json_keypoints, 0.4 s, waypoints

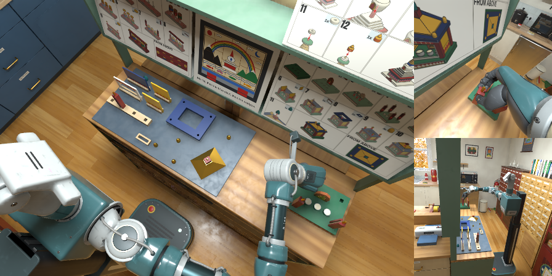R 544 -471 173, 34 10 -93, 33 -95 2, 15, tips 16 31 124, 23 61 125, 6 61 125, -10 43 56, -22 42 51. Base. Camera 183 -367 1027, 30 26 -92, 57 -82 -5
{"arm": {"points": [502.3, -483.4, 285.4, 537.9, -454.7, 173.1, 549.2, -487.5, 173.7], "thumb": [15.7, 31.3, 124.2], "index": [23.3, 61.4, 124.9], "middle": [6.0, 60.7, 125.1], "ring": [-10.1, 43.2, 55.9], "little": [-21.9, 41.8, 50.8]}, "base": [0.0, 0.0, 0.000]}

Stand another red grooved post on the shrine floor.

{"arm": {"points": [515.0, -497.1, 281.9, 556.4, -485.6, 169.4, 557.8, -505.8, 169.7], "thumb": [16.7, 50.3, 117.2], "index": [22.0, 52.5, 122.0], "middle": [5.5, 50.9, 121.1], "ring": [-10.2, 43.5, 55.7], "little": [-21.3, 41.0, 51.4]}}
